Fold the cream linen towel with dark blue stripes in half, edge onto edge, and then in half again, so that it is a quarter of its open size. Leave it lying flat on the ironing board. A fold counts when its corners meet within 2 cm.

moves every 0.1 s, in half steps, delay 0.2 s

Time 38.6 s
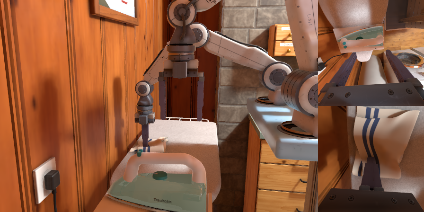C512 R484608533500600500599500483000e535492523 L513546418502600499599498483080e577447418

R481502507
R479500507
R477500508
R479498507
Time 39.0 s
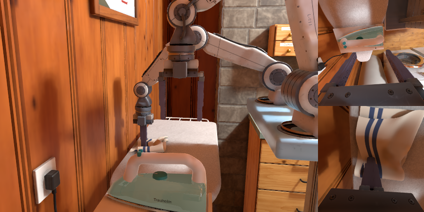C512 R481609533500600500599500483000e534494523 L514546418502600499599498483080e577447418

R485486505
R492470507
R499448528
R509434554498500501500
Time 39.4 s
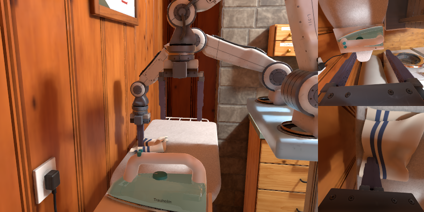C512 R478608535500600500599500483000e533496524 L513546418502600499599498483080e577447418

R517436583490500501500
R523448596482500502500
R518468576484500503500
hold
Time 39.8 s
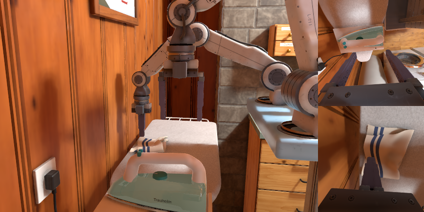C512 R480598544500600498599500483000e536491528 L514546418502600499599498483080e576447418

hold
hold
hold
hold
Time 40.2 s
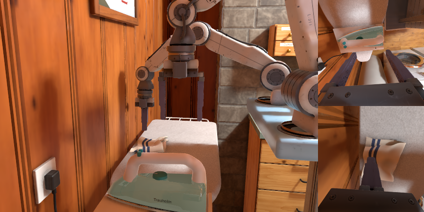C512 R482595551498600492599500483000e539489535 L514546418502600499599498483080e577447418

hold
R523498475504500499500
R548496449510500499500
R573498425514500497500
R588502418514500497500
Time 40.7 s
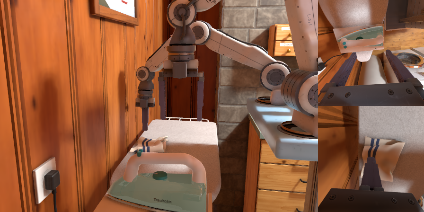C512 R483595549499600493599500483000e539489534 L513546419502600499599498483080e577447418

R592512423
R586522436
R559534458
R528544477
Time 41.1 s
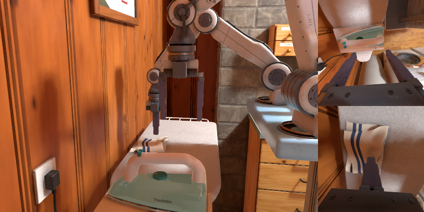C512 R497596536500600500599500483000e544478526 L514546418502600499599498483080e576447418

R497542492
R477538502
R470530504
R468526505
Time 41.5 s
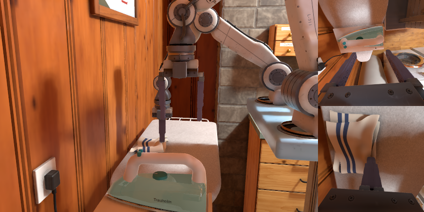C512 R501602533500600500599500483000e543478523 L513546418502600499599498483080e576447418

R472520504
R480516503
R488510502
hold
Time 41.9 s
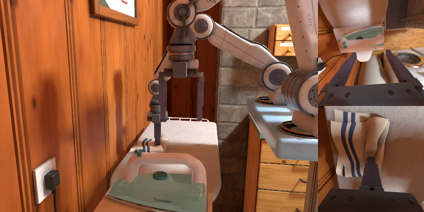C512 R496606533500600500599500483000e540483524 L514546418502600499599498483080e577447418

hold
hold
hold
hold
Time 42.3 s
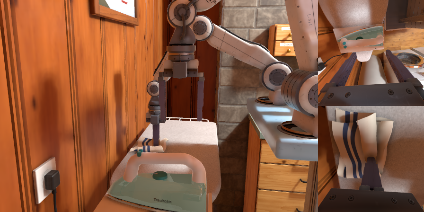C512 R495607533500600500599500483000e539485524 L513546418502600499599498483080e577447418

hold
R510498499
R520496497
R528492496
R533490497
R535490498
R537490497
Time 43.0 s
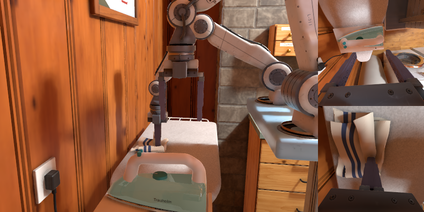C512 R498607533500600500599500483000e540483524 L513546418502600499599498483080e576447418

R534494499
R527496499
R518498498
hold
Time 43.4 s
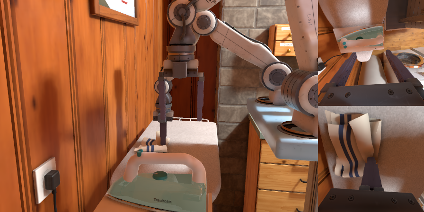C512 R504605533500600500599500483000e542479524 L513546418502600499599498483080e576447418

R504500499
hold
hold
R496486501
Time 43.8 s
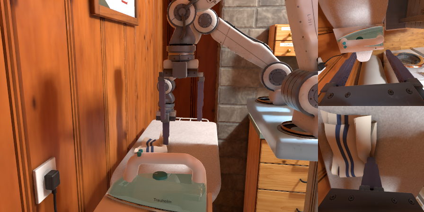C512 R506605532500600500599500483000e543478524 L513546418502600499599498483080e576447418

R492470503
R482444509
R472426518
R451422536
R432432554
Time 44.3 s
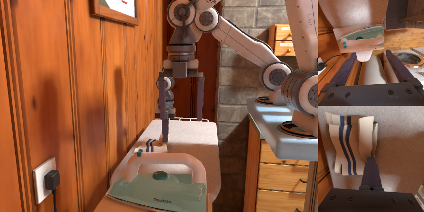C512 R505601533500600500599500483000e545476524 L514546418502600499599498483080e577447418

R426456566
R432478566
R453492548
hold
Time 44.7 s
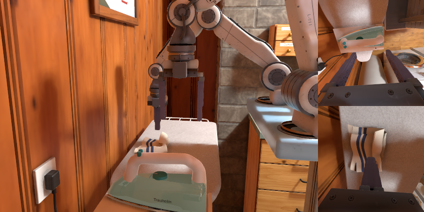C512 R495589540500600500599500483000e546475526 L513546418502600499599498483080e577447418

R491500510
hold
hold
hold
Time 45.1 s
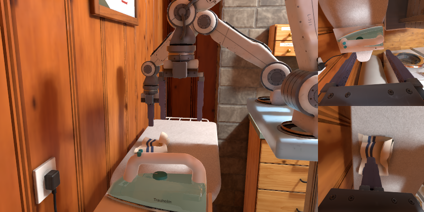C512 R489588546500600500599500483000e544479529 L514546418502600499599498483080e577447418

R503522490498500488510
R504546482497500480500
R502572476497500480500
R498582477
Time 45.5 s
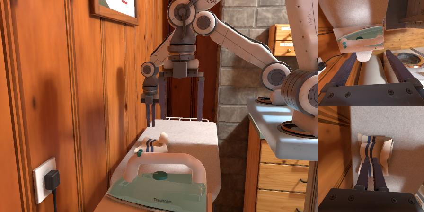C512 R490590546503600499599497483010e543480529 L514546418502600499599498483080e577447418

R498576484
R499566490
R501548496
R501532497500500500516
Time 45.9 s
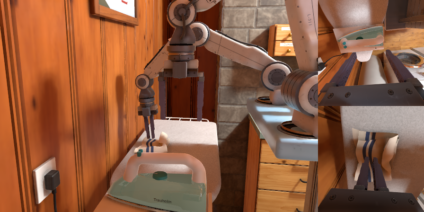C512 R489603543510599498598490483010e537490529 L513546418502600499599498483080e577447418

R508514499500500494500
R515502499499500490519
R520496497497500486500
R524496496498500488518
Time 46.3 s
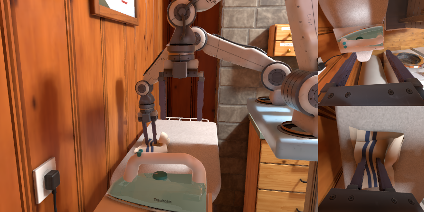C512 R490608542512599498598488483041e535495529 L514546418502600499599498483080e577447418

R526496495
R528498496501500496518
R528498496500500500500
R527502497499500504500
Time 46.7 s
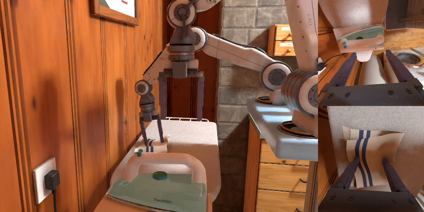C512 R494607542518598497597482484076e534495529 L513546418502600499599498483080e577447418

R520500497
R514500497501500502500
hold
hold
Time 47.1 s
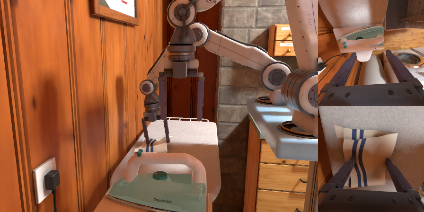C512 R498607541515599497597484484080e536491529 L514546418502600499599498483080e576447418

hold
hold
R500488500
R499474503501500502500
R493450511501500508500
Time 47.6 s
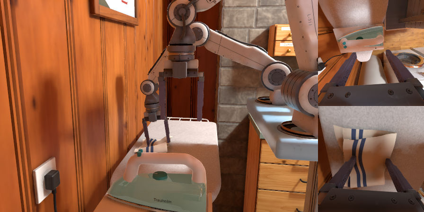C512 R498607541515599498597484484080e537490529 L513546418502600499599498483080e577447418

R485432522502500516480
R464432542504500522500
R449444554504500524500
R455466546502500518500
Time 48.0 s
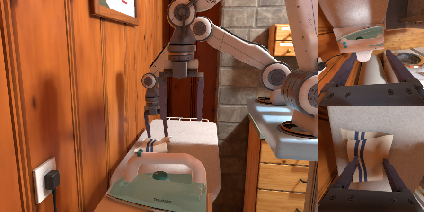C512 R497599543510599498598490483060e540485529 L514546418502600499599498483080e577447418

hold
hold
R496498501501500502500
R498500501
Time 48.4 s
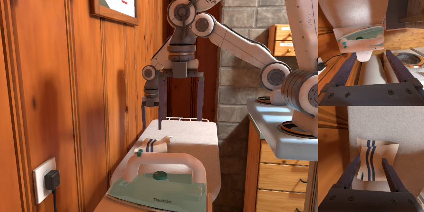C512 R490593550501600500599499483060e543482531 L514546418502600499599498483080e577447418

hold
R518500496500500500460
R550500493500500500460
R585504487500500500460
R608510483500500500477
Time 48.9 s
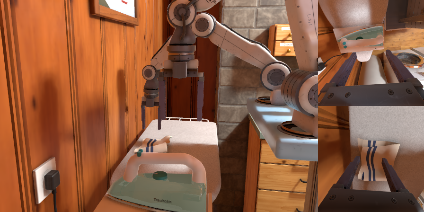C512 R490593550500600500599500483054e543481531 L513546418502600499599498483080e577447418

R615524483
R607538484
R583554488
R554566491
